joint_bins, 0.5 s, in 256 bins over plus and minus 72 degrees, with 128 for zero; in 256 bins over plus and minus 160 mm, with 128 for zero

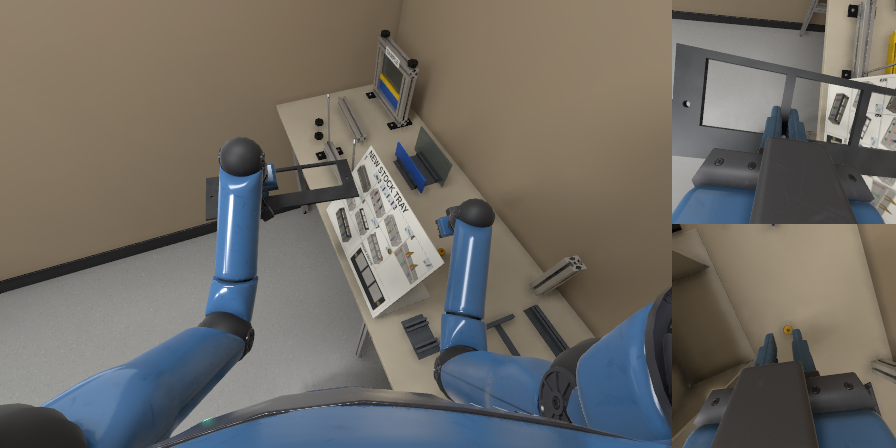R joints 19 7 101 0 -82 -23, 543 -376 161, 40 -14 -90, 3 -98 17, 25. L joints -13 24 107 -9 -107 15, 610 130 315, 42 5 -91, 12 -99 0, 12. Torso joints 845. Base. Camera 105 -3 908, 55 -6 -83, -10 -99 0

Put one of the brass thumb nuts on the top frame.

127 128 128 128 128 129 67 129 128 128 128 128 128 0 128 127 128 128
